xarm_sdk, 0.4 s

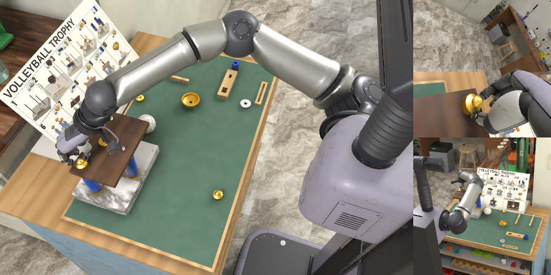R 620 88 176, 0 0 -100, 81 58 0, 2, tips 8 31 102, 13 53 104, 6 38 58, -9 35 52. Base. Camera 207 372 866, 19 -53 -83, -94 -33 -1
arm.set_servo_cartesian([619.6, 87.7, 175.5, 179.8, -0.2, 125.6])
arm.set_gripper_position(23)
arm.move_thumb(8.0, 30.7, 102.3)
arm.move_index(13.1, 53.2, 104.4)
arm.move_middle(5.8, 37.9, 57.6)
arm.move_ring(-8.6, 34.8, 52.4)
base.move(0.0, 0.0, 0.0)

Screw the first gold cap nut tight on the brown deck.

arm.set_servo_cartesian([616.2, 90.5, 177.1, 179.9, -0.2, 125.6])
arm.set_gripper_position(189)
arm.move_thumb(6.2, 19.4, 104.4)
arm.move_index(17.5, 61.1, 104.8)
arm.move_middle(5.8, 37.9, 56.9)
arm.move_ring(-8.6, 34.8, 52.5)
